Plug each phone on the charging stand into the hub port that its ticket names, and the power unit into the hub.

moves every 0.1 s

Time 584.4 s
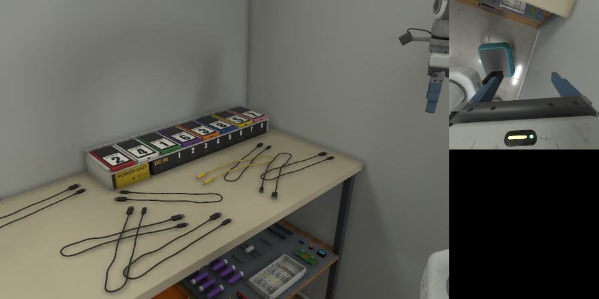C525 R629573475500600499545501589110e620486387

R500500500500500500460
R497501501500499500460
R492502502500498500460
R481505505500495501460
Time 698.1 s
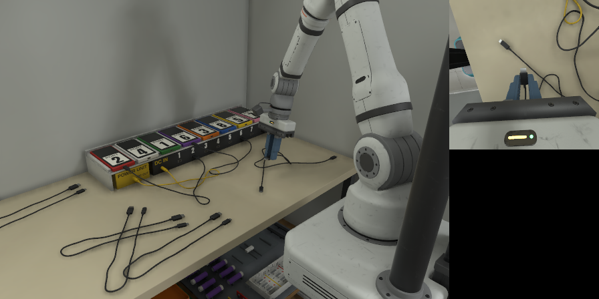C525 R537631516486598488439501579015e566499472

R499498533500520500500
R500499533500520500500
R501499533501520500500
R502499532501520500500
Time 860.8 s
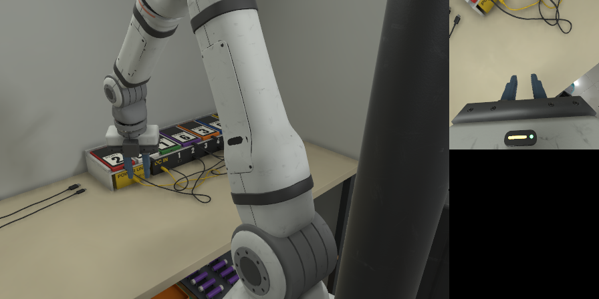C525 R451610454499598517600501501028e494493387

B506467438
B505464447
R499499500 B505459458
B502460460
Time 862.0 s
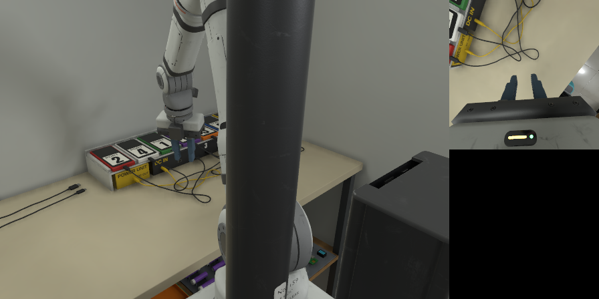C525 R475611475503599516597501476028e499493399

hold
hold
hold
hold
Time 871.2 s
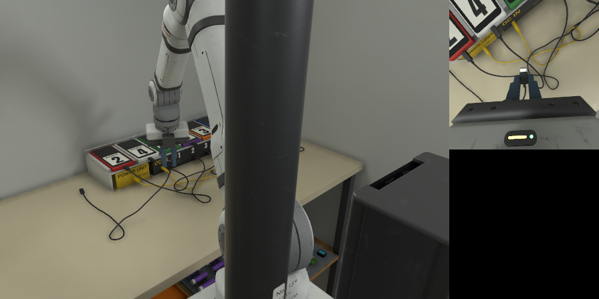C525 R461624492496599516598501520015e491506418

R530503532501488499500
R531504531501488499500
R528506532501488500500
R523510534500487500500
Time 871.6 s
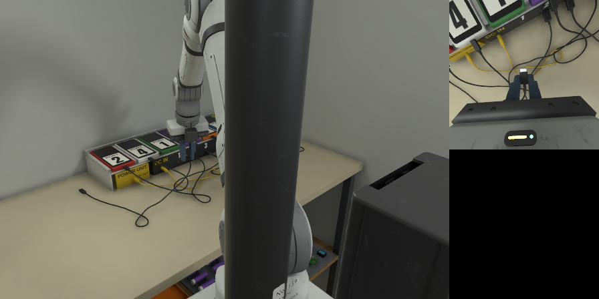C525 R474626506493598516592501538015e497511426

R510516534500486500500
R498521533500486500500
R488524531501487500500
R485525529501488500500
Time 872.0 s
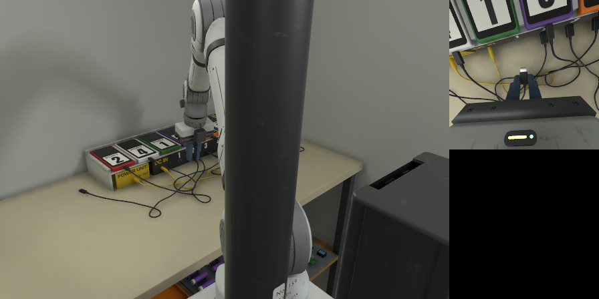C525 R475634520490599514583501555015e497522437

R484523525501490500500
R485520520500491500500
R488515514500493500500
R493510509
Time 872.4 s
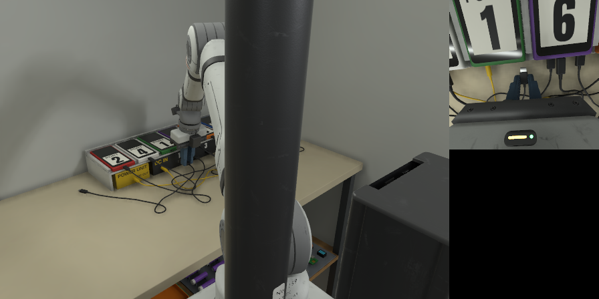C525 R469642528489599512576501565015e494534444

R497505504501498500500
hold
hold
hold
R498498501500501501500
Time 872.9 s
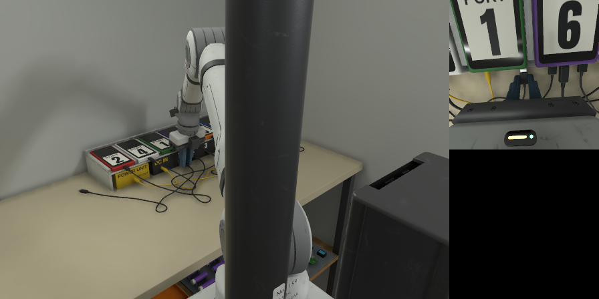C525 R469643529488598513574500567015e494535445

R497498502
R497498502
hold
hold
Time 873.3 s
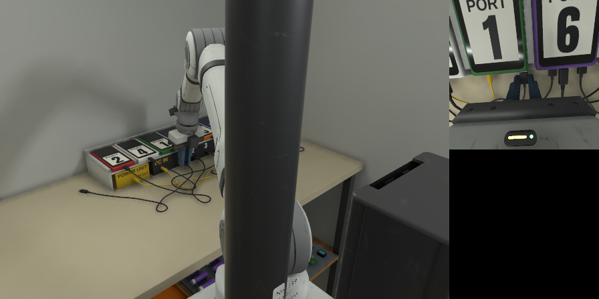C525 R468643530488598513575501566015e494536445

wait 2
R499500500
hold
R498500501
hold
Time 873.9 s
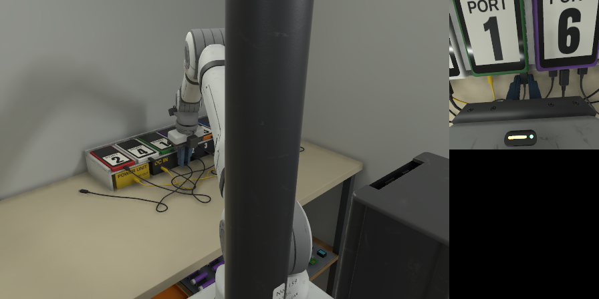C525 R467643530488598513575501566015e493536445

R498500501
R498499501
R498499502
R498499502
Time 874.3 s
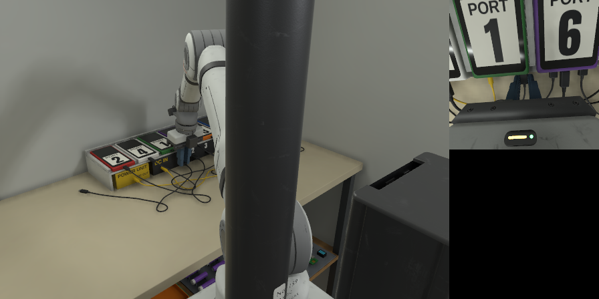C525 R467643530488598512575501566015e493537446

R498499503
R498499503
R497499503
R497499503
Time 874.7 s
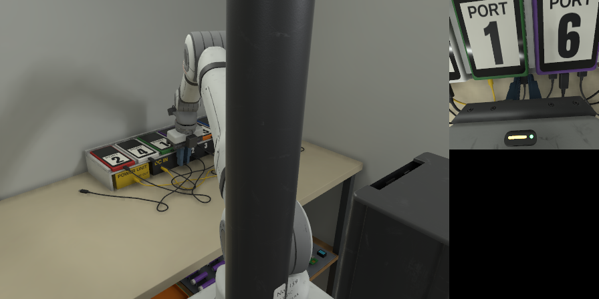C525 R466643531488599512575501566015e493537446

R497499503
R496499503
R496499504
R495499504
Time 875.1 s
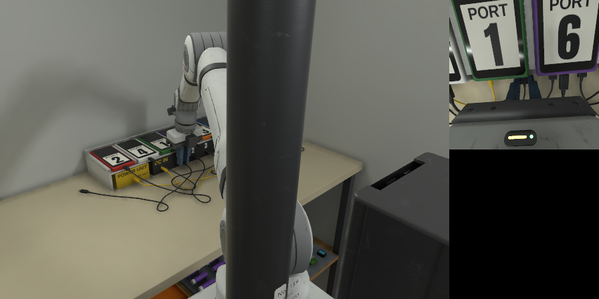C525 R466643531488599512575501566015e493538446

hold
R495499504
R495498503
R495498503
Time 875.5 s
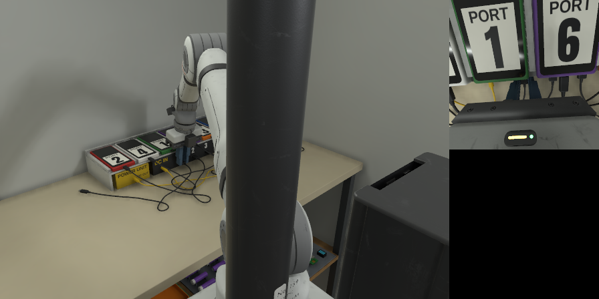C525 R466643532489599512575501566015e492538446

R495499503
R495499503
hold
hold
R497499502
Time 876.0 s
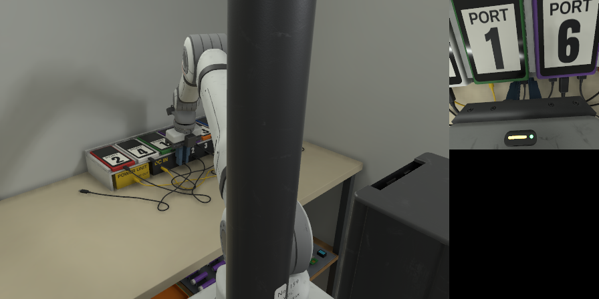C525 R465643532489599512575501566015e492539447

R499499500
R500499499
hold
hold
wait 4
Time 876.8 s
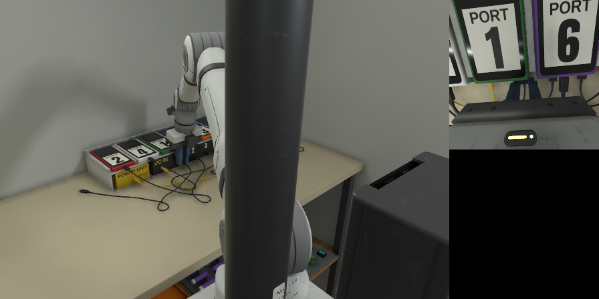C525 R465643532488598513575501566015e493538446

R500499499499500500514
R500499499499500500513
hold
hold
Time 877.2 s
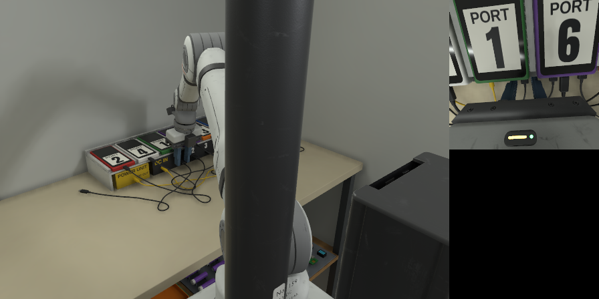C525 R465643532488599512575501566028e492538446

hold
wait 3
R501495499500500500496
R501488498
R501475496
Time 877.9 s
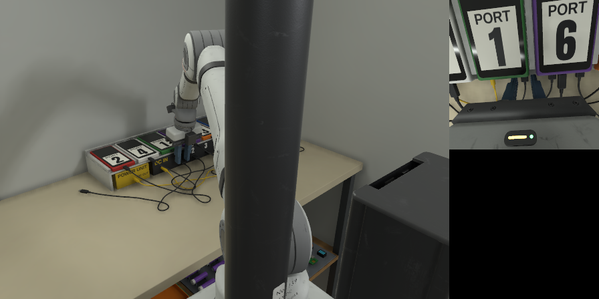C525 R466640531488599512575501566024e493537446

R499464494500499500500
R494455488500497500500
R487455480500496500500
R476464474500494500500
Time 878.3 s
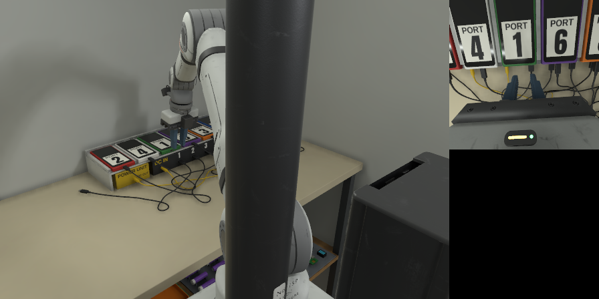C525 R462623526487598512572501569024e493526439

R465476471500492500500
R457491471499490500500
R453500471499490500500
R452504470500490500500
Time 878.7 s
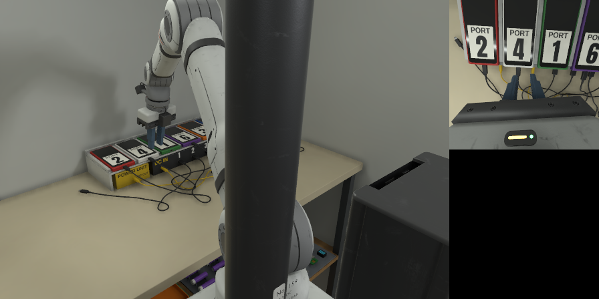C525 R445620514486599510563501578024e486520432

R452502470500490500500
R452501470500490500500
R452502471500490500500
R451503473500490500500
